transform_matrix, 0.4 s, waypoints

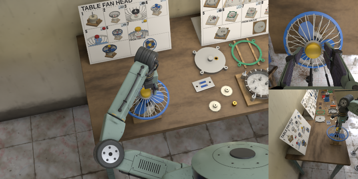R 650 114 188, 0 0 -100, 0 -100 0, 58. Base. Camera -34 299 1488, 47 -9 -88, -22 -97 -2
matrix: 1.000 0.004 0.003 0.650 0.004 -1.000 -0.001 0.114 0.003 0.001 -1.000 0.188; gripper: 0.058
base: 0.000 0.000 0.000

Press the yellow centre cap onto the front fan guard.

matrix: 1.000 0.004 0.003 0.650 0.004 -1.000 -0.001 0.114 0.003 0.001 -1.000 0.207; gripper: 0.090
